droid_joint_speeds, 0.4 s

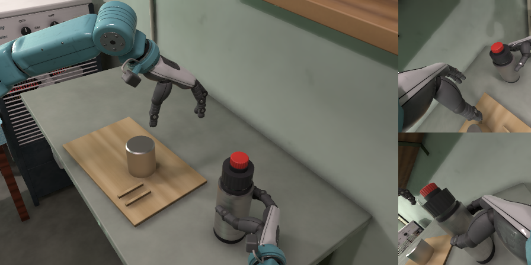R joints 44 9 -35 73 80 -28 31, 622 47 104, 1 98 -17, 100 -1 1, 64, tips 15 9 124, 21 88 126, 4 88 125. L joints 95 43 -67 91 70 -79 29, 600 212 237, 0 0 -100, -96 29 0, 88, tips 15 5 125, 21 -98 125, 4 -97 125. Torso joints 292. Camera 217 -274 673, 54 58 -61, 75 -65 4

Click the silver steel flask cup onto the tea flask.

[0.00, 0.00, 0.00, -0.01, 0.01, 0.00, -0.02, 0.48, 0.000, 0.000, 0.000, 0.000, 0.000, 0.000, 0.000, 0.000, 0.000, -0.18, 0.40, 0.05, 0.11, 0.10, 0.16, -0.23, 0.09, 0.000, 0.000, 0.000, 0.000, 0.000, 0.000, 0.000, 0.000, 0.000, 0.002]
